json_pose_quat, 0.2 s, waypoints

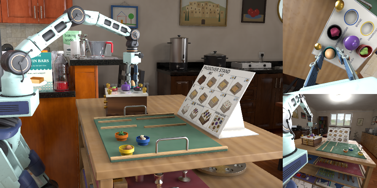R 607 256 145, 0 0 -100, -76 -65 0, 50. Base. Camera 283 -1374 376, 22 96 -17, 97 -23 1
{"arm": {"position": [0.607, 0.256, 0.145], "rotation": [0.000, 0.908, -0.419, -0.001], "gripper": 0.050}, "base": [0.000, 0.000, 0.000]}

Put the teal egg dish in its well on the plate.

{"arm": {"rotation": [0.000, 0.908, -0.418, 0.000], "gripper": 0.058}}
